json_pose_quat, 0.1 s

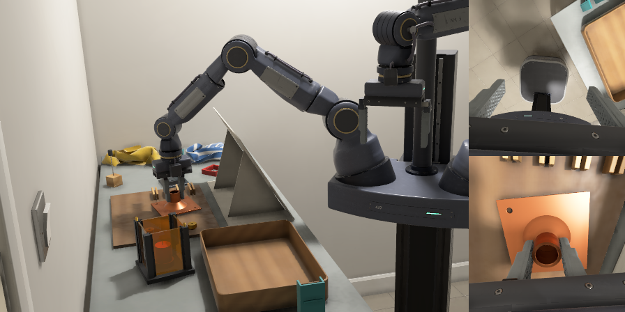R 181 -700 51, 0 0 -100, -75 66 0, 34. L 446 1 354, 0 0 -100, 0 -100 0, 110. Base. Camera 1642 215 700, -86 -41 -30, -42 91 -6
{"right": {"position": [0.181, -0.700, 0.051], "rotation": [0.002, 0.413, -0.911, -0.002], "gripper": 0.034}, "left": {"position": [0.446, 0.001, 0.354], "rotation": [0.001, -1.000, 0.000, 0.001], "gripper": 0.110}, "base": [0.000, 0.000, 0.000]}

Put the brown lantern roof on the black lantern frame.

{"right": {"position": [0.180, -0.700, 0.083], "gripper": 0.000}, "left": {"position": [0.446, 0.002, 0.354], "rotation": [0.001, -1.000, 0.000, 0.000]}}
